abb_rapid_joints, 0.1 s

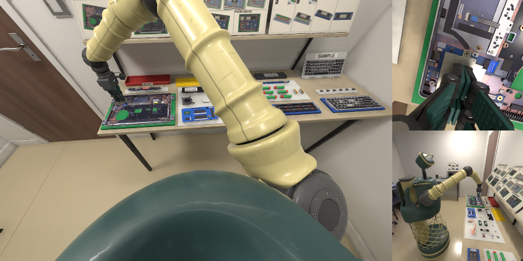R joints 122 -4 33 73 -31 -57 -27, 858 93 32, 0 -1 -100, -93 38 0, 0. Torso joints 505. Base. Head -27 54. Camera 116 -33 540, 53 -27 -81, -45 -89 0
MoveAbsJ [122.1,-4.3,33.1,72.9,-31.2,-57.3,-27.4], vmax, fine, tool0;
g_MoveTo 0.0;
Set_torso [505.2];
Set_base [0.0,0.0,0.0];
Set_head [-27.0,53.8];

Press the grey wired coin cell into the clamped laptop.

MoveAbsJ [122.1,-4.3,33.1,73.0,-31.2,-57.1,-27.4], vmax, fine, tool0;
g_MoveTo 0.4;
